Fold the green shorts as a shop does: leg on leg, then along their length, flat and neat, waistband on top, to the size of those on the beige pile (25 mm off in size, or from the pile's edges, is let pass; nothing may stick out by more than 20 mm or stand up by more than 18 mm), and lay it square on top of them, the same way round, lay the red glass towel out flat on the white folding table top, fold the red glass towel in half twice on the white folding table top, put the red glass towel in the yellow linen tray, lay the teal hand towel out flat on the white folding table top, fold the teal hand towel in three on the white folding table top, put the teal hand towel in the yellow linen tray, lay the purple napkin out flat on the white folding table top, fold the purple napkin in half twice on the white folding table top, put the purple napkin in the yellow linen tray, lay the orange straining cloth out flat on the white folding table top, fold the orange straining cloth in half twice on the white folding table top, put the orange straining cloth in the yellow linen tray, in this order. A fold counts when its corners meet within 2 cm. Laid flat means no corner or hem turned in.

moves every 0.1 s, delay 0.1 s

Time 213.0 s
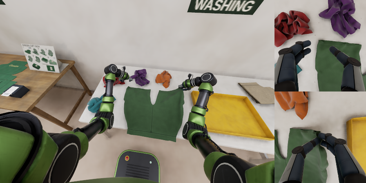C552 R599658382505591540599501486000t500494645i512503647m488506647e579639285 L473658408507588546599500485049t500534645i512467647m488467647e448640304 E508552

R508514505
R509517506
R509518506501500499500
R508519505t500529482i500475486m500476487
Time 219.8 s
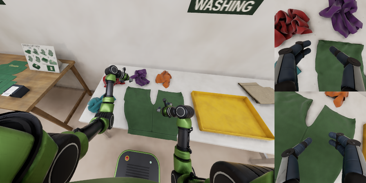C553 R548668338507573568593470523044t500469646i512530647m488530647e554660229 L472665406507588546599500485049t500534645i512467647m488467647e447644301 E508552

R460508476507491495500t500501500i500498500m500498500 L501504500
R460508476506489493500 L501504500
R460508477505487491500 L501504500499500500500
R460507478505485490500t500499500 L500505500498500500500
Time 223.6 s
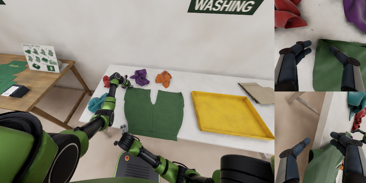C553 R474696301474567570477426563055t500464646i512535647m488535647e558660232 L472692410506593537599500486046t500532645i512469647m488469647e448641305 E508552

R519498498 L500501499
R519499498 L500501499
R517500498 L500501499
R514500498
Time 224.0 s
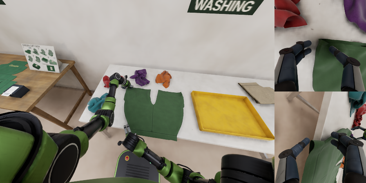C553 R480696301474567570477426563057t500462646i512537647m488536647e562660229 L472692410506593537599500486046t500532645i512469647m488469647e448642305 E508552

R509499498
hold
hold
R501500499
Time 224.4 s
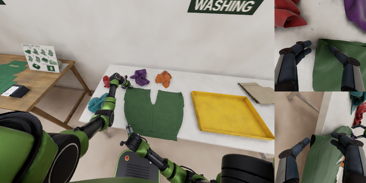C553 R483696301474567570477426563057t500462646i512537647m488536647e565659227 L472693410506593537599500486046t500532645i512469647m488469647e448642305 E508552

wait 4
L500500499
L500502499
L500503499
L501504499
L501504499
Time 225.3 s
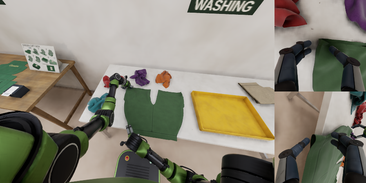C553 R483696301474567570477426563057t500462646i512537647m488536647e565659226 L472694410506593537599500486046t500532645i512469647m488469647e448642305 E508552

L501505499
L500506499
L500499499
hold
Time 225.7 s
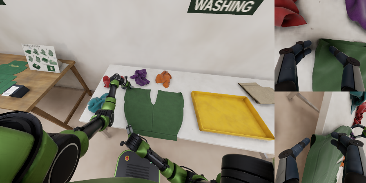C553 R483696301474567570477426563057t500462646i512537647m488536647e565659227 L472695410505592538599500486046t500532645i512469647m488469646e448642305 E508552

hold
hold
hold
Lm500500501
Rt500505500i500495500m500495500
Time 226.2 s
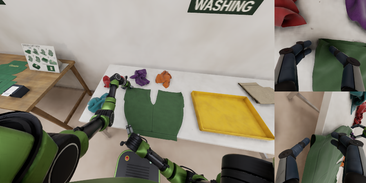C553 R483696301474567570477426563057t500462646i512537647m488536647e565659226 L472694410505593537599500486046t500532645i512469647m488469646e448642305 E508552

hold
Rt500505500i500495500m500495500
Rt500505500i500495500m500494500
Rt500505500i500495500m500494500
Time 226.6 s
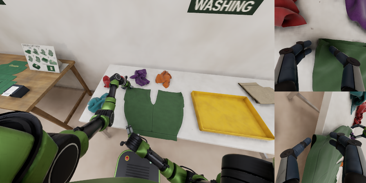C553 R483696301474567570477426563048t500467646i512532647m488532647e565659227 L472694410505593537599500486046t500532645i512469647m488469647e448642305 E508552

Rt500505500i500495500m500494500
Rt500506500i500495500m500494500
Rt500506500i500495500m500494500
Rt500506500i500495500m500494500
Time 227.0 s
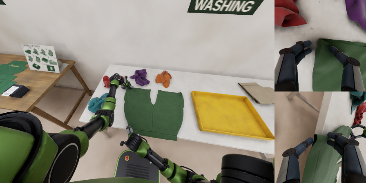C553 R483696301474567570477426563036t500473646i512527647m488525647e565659227 L472694410505593537599500486046t500532645i512469647m488469647e448642305 E508552

Rt500506500i500495500m500494500
Rt500506500i500495500m500494500
Rt500506500i500495500m500494500
Rt500506500i500495500m500494500 Lm500500499
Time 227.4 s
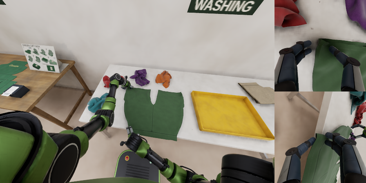C553 R483696301474567570477426563023t500480646i512521647m488518647e565659227 L472694410505593537599500486046t500532645i512469647m488469647e448642305 E508552

Rt500506500i500495500m500494500
Rt500506500i500495500m500494500
Rt500506500i500495500m500494500
Rt500506500i500495500m500494500
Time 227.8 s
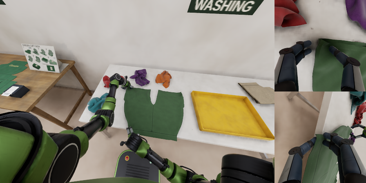C553 R483696301474567570477426563010t500487646i512516647m488512647e565659226 L472694410505593537599500486046t500532645i512469647m488469646e448642305 E508552

Rt500506500i500494500m500494500 Lm500500501
Rt500506499i500494499m500493499
Rt500506499i500494499m500493499
Rt500507499i500494500m500492499
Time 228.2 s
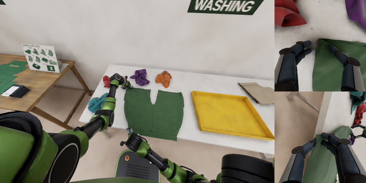C553 R483696301474567570477426563000t500492646i512510647m488507648e565659227 L472694410506593537599500486046t500532645i512469647m488469647e448642305 E508552

Rt500502499m500495499
Ri500494500m500497498
Ri500493499
Rt500505498i500497499m500494498
Rt500517492i500489494m500485494
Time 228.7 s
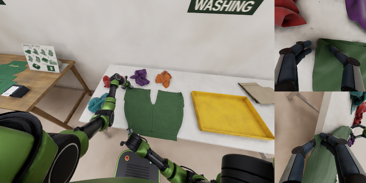C553 R483696301474567570477426563000t500491647i512506648m488507648e565659227 L472694410505593537599500486046t500532645i512469647m488469647e448642305 E508552

Rt500528484i500480489m500476488
Rt500534477i500475484m500471483
Ri500476485 Li500501500m500501500
Rt500532478i500477486 Lt500495500i500505500m500505500
Rt500531479
Lt500495500i500505500m500505500
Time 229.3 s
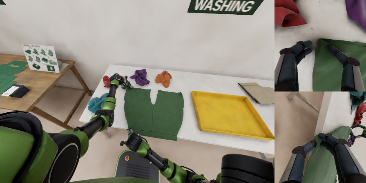C553 R483696301474567570477426563000t500494645i512503646m488505647e565659227 L472694410505593537599500486042t500530645i512471647m488471647e448642305 E508552

Lt500495500i500505500m500505500
Lt500495500i500505500m500505500
Lt500495500i500505500m500505500
Lt500495500i500505500m500505500
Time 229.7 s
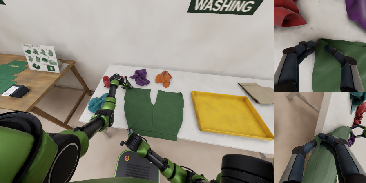C553 R483696301474567570477426563000t500494645i512503646m488505647e565659227 L472694410505593537599500486031t500524645i512476647m488476647e448642305 E508552

Lt500495500i500505500m500505500
Lt500495500i500505500m500505500
Lt500495500i500505500m500505500
Lt500495500i500505500m500505500
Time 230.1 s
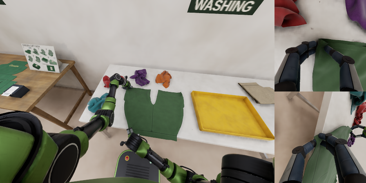C553 R483696301474567570477426563000t500494645i512503646m488505647e565659226 L472694410505593537599500486020t500519645i512482647m488481647e448642305 E508552

L501500499t500495500i500505500m500505500
L501501499t500495500i500505500m500505500
Lt500495500i500505500m500505500
L500501499t500495500i500505500m500505500
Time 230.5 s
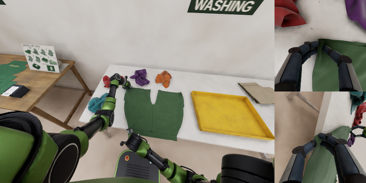C553 R483696301474567570477426563000t500494645i512503646m488505647e565659227 L472694410505593538599500486009t500513645i512487647m488486647e448642305 E508552

Lt500495500i500505500m500505500
L500501500t500495500i500505500m500505500
Lt500495500i500505500m500505500
Lt500495500i500505500m500505500
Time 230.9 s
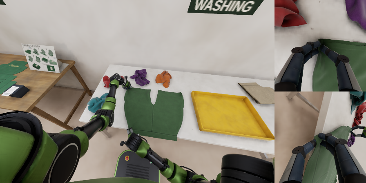C553 R483696301474567570477426563000t500494645i512503646m488505647e565659227 L472694410505593538599500486000t500508646i512493647m488490646e448642305 E508552

Lt500494500i500506500m500505500
L501502499t500498499i500507499m500505500
Lm500506500
L501502499m500507499
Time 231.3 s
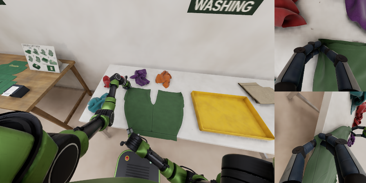C553 R483696301474567570477426563000t500494645i512503646m488505647e565659227 L472694410505593538599500486000t500508647i512494648m488492647e448641305 E508552

Lm500507499
Lt500488495i500509496m500507497
Lt500477488i500518491m500515492
Lt500467479i500526485m500523486
L500501498t500466477i500527483m500525485
L500501498
L500501499
hold
